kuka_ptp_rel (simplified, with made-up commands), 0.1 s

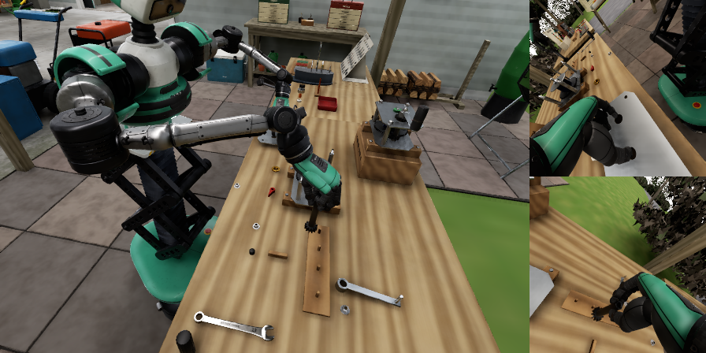R joints 101 47 -91 85 -111 64 -137, 640 -220 1023, 0 0 -100, 100 0 0, 7, tips 16 35 124, 24 57 125, 7 58 125, -10 43 56, -22 41 51. L joints 90 92 -100 115 116 -58 -70, 367 313 886, 1 4 -100, -18 98 4, 40, tips 16 -10 124, 15 -86 125, 6 -44 74, -10 -40 66, -21 -39 60. Torso joints 262. Base. Camera 663 -687 1447, -24 74 -62, 93 35 5

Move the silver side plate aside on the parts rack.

R: GRIP(0.0)
L: PTP_REL {A1 0.14, A2 0.13, A3 0.27, A4 0.17, A5 0.02, A6 -0.33, A7 0.25}
L: GRIP(39.1)
